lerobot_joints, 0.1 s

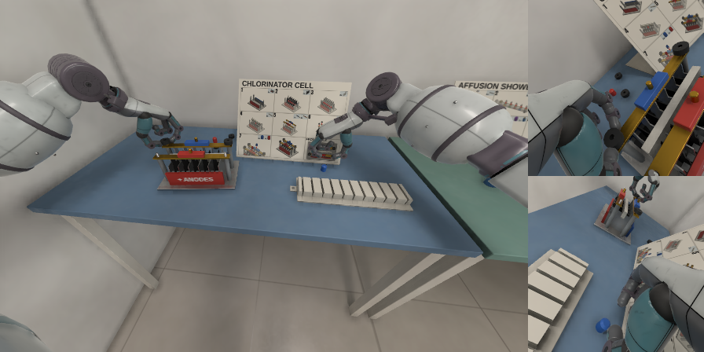R joints 117 24 -74 72 109 -79 -57, 834 15 56, 1 0 -100, -20 98 0, 19, tips 25 31 133, 25 86 135, 9 54 93. L joints 30 75 25 115 75 -78 14, 626 543 111, 0 0 -100, -100 9 0, 9, tips 16 -37 133, 35 -78 135, 9 -56 86. Torso joints 285. Camera 255 31 423, 71 28 -65, 37 -93 0
{"right_j1.pos": 117.1, "right_j2.pos": 24.4, "right_j3.pos": -73.5, "right_j4.pos": 71.7, "right_j5.pos": 108.7, "right_j6.pos": -78.7, "right_j7.pos": -57.1, "right_grip.pos": 16, "right_thumb_x.pos": 24.5, "right_thumb_y.pos": 30.5, "right_thumb_z.pos": 133.4, "right_index_x.pos": 25.3, "right_index_y.pos": 85.8, "right_index_z.pos": 134.7, "right_middle_x.pos": 8.7, "right_middle_y.pos": 54.3, "right_middle_z.pos": 92.5, "left_j1.pos": 30.5, "left_j2.pos": 74.5, "left_j3.pos": 25.5, "left_j4.pos": 115.2, "left_j5.pos": 74.6, "left_j6.pos": -78.3, "left_j7.pos": 13.7, "left_grip.pos": 8, "left_thumb_x.pos": 16.4, "left_thumb_y.pos": -37.2, "left_thumb_z.pos": 133.3, "left_index_x.pos": 35.2, "left_index_y.pos": -77.6, "left_index_z.pos": 135.0, "left_middle_x.pos": 8.7, "left_middle_y.pos": -55.8, "left_middle_z.pos": 86.4, "t1.pos": 285.2}

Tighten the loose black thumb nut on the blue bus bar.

{"right_j1.pos": 117.1, "right_j2.pos": 24.4, "right_j3.pos": -73.5, "right_j4.pos": 71.7, "right_j5.pos": 108.7, "right_j6.pos": -78.7, "right_j7.pos": -57.1, "right_grip.pos": 16, "right_thumb_x.pos": 24.6, "right_thumb_y.pos": 30.7, "right_thumb_z.pos": 133.3, "right_index_x.pos": 25.0, "right_index_y.pos": 85.9, "right_index_z.pos": 134.7, "right_middle_x.pos": 8.7, "right_middle_y.pos": 54.7, "right_middle_z.pos": 92.2, "left_j1.pos": 30.4, "left_j2.pos": 74.5, "left_j3.pos": 25.5, "left_j4.pos": 115.2, "left_j5.pos": 74.6, "left_j6.pos": -78.3, "left_j7.pos": 13.6, "left_grip.pos": 0, "left_thumb_x.pos": 14.7, "left_thumb_y.pos": -45.4, "left_thumb_z.pos": 131.4, "left_index_x.pos": 37.1, "left_index_y.pos": -68.6, "left_index_z.pos": 132.5, "left_middle_x.pos": 8.7, "left_middle_y.pos": -55.8, "left_middle_z.pos": 86.5, "t1.pos": 285.1}
